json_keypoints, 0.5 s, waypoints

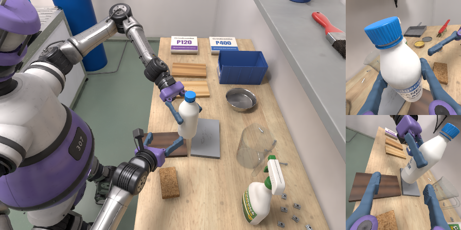R 492 -21 181, 37 85 -36, 92 -30 25, 100. L 574 65 216, 60 -71 -36, -76 -64 0, 71. Camera 532 -440 779, -2 66 -75, 100 3 0
{"right": {"points": [447.5, -123.6, 224.6, 437.0, -3.2, 166.3, 547.6, -39.1, 196.0]}, "left": {"points": [501.5, 150.5, 259.7, 538.7, 35.6, 216.2, 608.5, 94.4, 216.3]}}

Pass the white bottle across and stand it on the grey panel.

{"right": {"points": [430.6, -101.5, 180.3, 457.5, 27.8, 156.5, 551.1, -47.3, 157.1]}, "left": {"points": [501.4, 150.5, 260.6, 544.7, 40.7, 217.2, 602.3, 89.2, 217.3]}}
